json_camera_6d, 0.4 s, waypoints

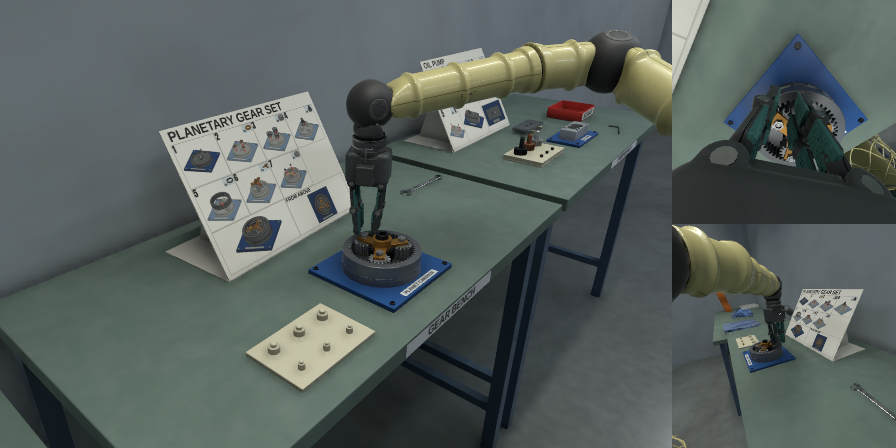R 62 -5 1024, 0 90 44, 97 10 -21, 21. Base. Camera 530, 0 -90 -44
{"arm": {"position": [0.062, -0.005, 1.024], "rotation": [0.230, -0.431, 0.873, 0.973, 0.100, -0.207], "gripper": 0.021}, "base": [0.000, 0.000, 0.000]}

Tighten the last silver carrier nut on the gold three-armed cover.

{"arm": {"position": [0.040, -0.004, 1.023], "rotation": [-0.555, -0.367, 0.747, 0.832, -0.250, 0.495], "gripper": 0.021}, "base": [0.000, 0.000, 0.000]}
